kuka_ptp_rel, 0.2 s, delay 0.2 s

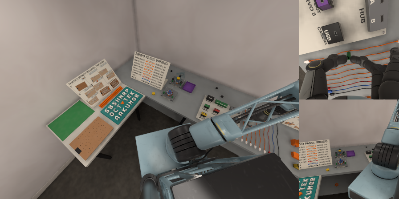R joints 88 49 4 94 -5 36 -17, 121 -718 44, 0 -1 -100, 44 -90 1, 6, tips 0 -17 158, 30 119 161, 0 13 160, -30 117 163. Torso joints 502. Base. Camera 9 185 872, 54 -13 -83, -24 -97 0

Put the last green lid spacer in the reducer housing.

PTP_REL {A1 -2.18, A2 -2.75, A3 -0.49, A4 3.14, A5 1.02, A6 -0.19, A7 3.19}
GRIP(0.0)
SET_thumb({thumb_x 0.0, thumb_y 1.2, thumb_z -0.8})
SET_index({index_x 0.0, index_y -5.3, index_z 3.1})
SET_middle({middle_x 0.0, middle_y -2.0, middle_z 0.0})
SET_ring({ring_x 0.0, ring_y 0.3, ring_z -0.6})
